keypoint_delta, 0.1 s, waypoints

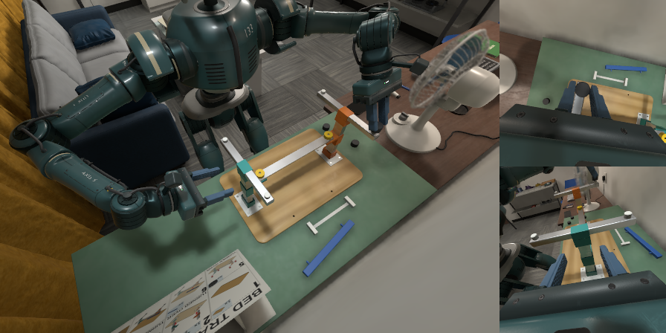R -90 485 276, 78 37 49, 53 0 -84, 62. L 316 438 415, 27 87 -42, -85 1 -53, 27. Base. Camera 697, -3 83 55, 100 4 0

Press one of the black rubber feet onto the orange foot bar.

R500500501501500498500500497 L500507500522499513478499485 B500500500
